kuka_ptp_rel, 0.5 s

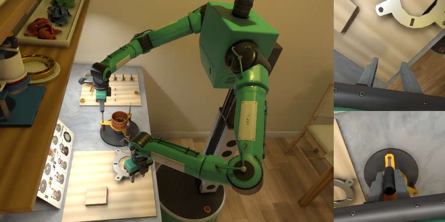R joints 58 11 -71 74 56 -91 57, 627 -6 184, 0 0 -100, 0 -100 0, 19. L joints 33 64 -61 107 61 -75 -19, 469 384 131, 0 -1 -100, -87 -50 0, 42. Torso joints 902. Base. Camera 562 965 1015, -21 -73 -65, -98 15 14

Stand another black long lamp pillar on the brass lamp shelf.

R: PTP_REL {A1 -0.97, A2 -0.43, A3 -0.40, A4 -1.48, A5 -0.84, A6 1.47, A7 -0.65}
R: GRIP(13.2)
